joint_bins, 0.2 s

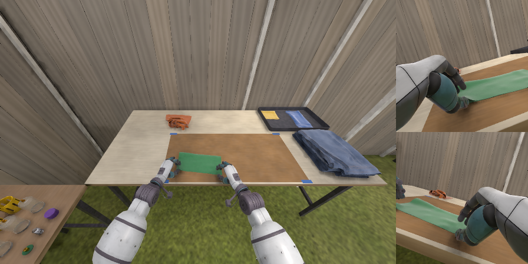R joints -8 17 -10 114 24 -18 8, 550 -131 833, 54 39 -74, 81 0 59, 21, tips 21 37 153, 30 78 155, 6 79 154. L joints -3 20 -13 111 15 -18 20, 584 127 834, 54 -39 -75, -81 0 -59, 21, tips 21 -38 153, 30 -79 155, 6 -79 155. Torso joints 564. Base. Head 0 42. Camera 116 0 1552, 74 0 -67, 0 -100 0

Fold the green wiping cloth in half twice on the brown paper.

124 129 129 132 128 129 128 46 128 128 128 128 128 128 128 128 128 124 128 129 132 127 128 128 47 128 128 128 128 128 128 128 128 128 128 128 128 128 128 128
